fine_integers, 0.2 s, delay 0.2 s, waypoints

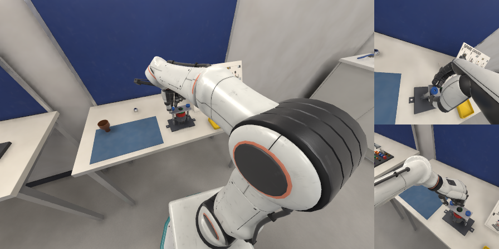R 594 78 150, 1 1 -100, 89 -46 1, 36, tips 21 38 176, 33 95 178, 9 95 178, -14 57 93, -30 56 84. Camera 19 137 592, 68 -17 -72, -25 -97 0
59409,7789,15021,-26827,-16345,-199,3626,2138,3759,17633,3331,9513,17790,948,9516,17756,-1408,5677,9337,-3000,5581,8434

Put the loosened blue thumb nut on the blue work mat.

59225,7810,14920,-29735,-10242,19,3626,2117,3778,17633,3328,9507,17792,947,9520,17752,-1413,5696,9319,-3010,5617,8401
